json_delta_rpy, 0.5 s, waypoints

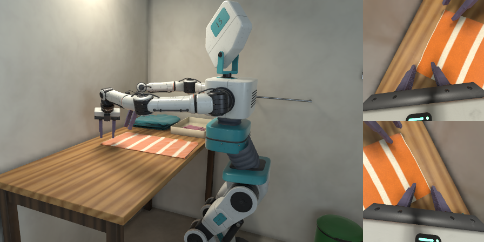R 694 -98 853, 23 26 -94, 82 -57 5, 51. L 689 118 851, 23 -26 -94, -82 -57 -4, 52. Base. Camera -223 1320 1290, 36 -91 -23, -93 -37 4

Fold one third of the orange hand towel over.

{"right": {"position": {"x": -2.2, "y": -1.5, "z": -31.7}, "rotation": {"roll": 2.9, "pitch": 0.9, "yaw": -0.3}}, "left": {"position": {"x": -2.1, "y": -1.3, "z": -30.8}, "rotation": {"roll": -2.9, "pitch": 0.6, "yaw": 0.0}}, "base": {"forward": 0.1, "left": 0.0, "turn_left": 0.0}}
